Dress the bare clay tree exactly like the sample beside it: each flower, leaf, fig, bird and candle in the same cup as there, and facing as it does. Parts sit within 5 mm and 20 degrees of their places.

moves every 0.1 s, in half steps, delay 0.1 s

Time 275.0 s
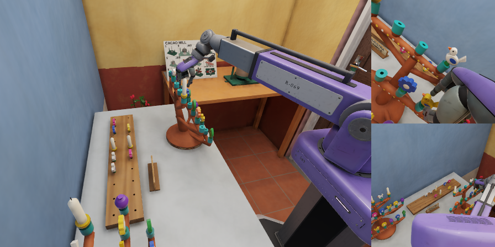C536 R503601470500600500403500475011t515527622i516573623m507533577r492529570l482530563e544552460

R532454487515504504500i500499500r499502507l500501505
R542454472521508505500i499498500m499502506r499501506l500502505
R536456462521514505500l500501502
R515456450512518503500m500501502r500500501l500501502
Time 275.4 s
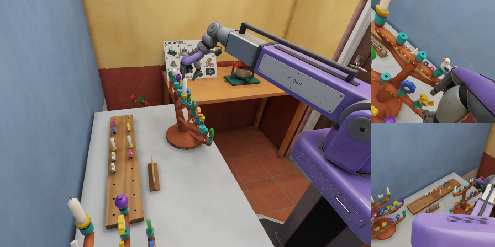C536 R509593468498600510402500478015t515524622i515572623m506535585r491531577l482531568e550546452

R491456440500518500500
R465460431489520498500
R448466427482524498500
R439474433481526501500
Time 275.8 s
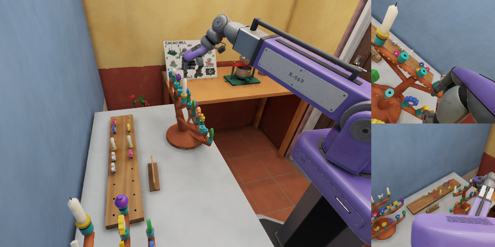C536 R508585456499599512400500491015t515524622i515571623m506536587r491531578l482532570e552540437

R437486439484528502500
R437500447490530503500
R438512451495530503500
R441524456498528504500
